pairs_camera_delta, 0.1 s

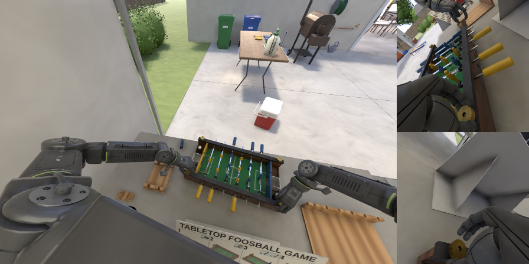R 368 319 580, -1 66 75, -71 52 -47, 38, tips 13 14 105, 20 65 106, 5 65 105, -9 34 53, -18 33 47. L -55 206 683, 0 67 75, -100 4 -3, 18, tips 13 -25 104, 20 -54 105, 6 -56 105, -8 -36 47, -18 -35 43. Base. Camera 748, 0 -66 -75

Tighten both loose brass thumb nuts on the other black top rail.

R: position x=+0 y=+0 z=+2 rotation rx=-0.1 ry=-20.6 rz=-23.9 grip=+1 thumb thumb_x=+0 thumb_y=+0 thumb_z=+0 index index_x=+0 index_y=+0 index_z=-1 middle middle_x=+0 middle_y=+1 middle_z=+0 ring ring_x=+0 ring_y=+0 ring_z=+2 little little_x=+0 little_y=+0 little_z=+1 | L: position x=+0 y=+0 z=+0 grip=-15 thumb thumb_x=+1 thumb_y=-13 thumb_z=-4 index index_x=-1 index_y=+6 index_z=-2 middle middle_x=+0 middle_y=+6 middle_z=-2 ring ring_x=+0 ring_y=+0 ring_z=+0 little little_x=+0 little_y=+0 little_z=+0 | base forward=+0 left=+0 turn_left=+0.0
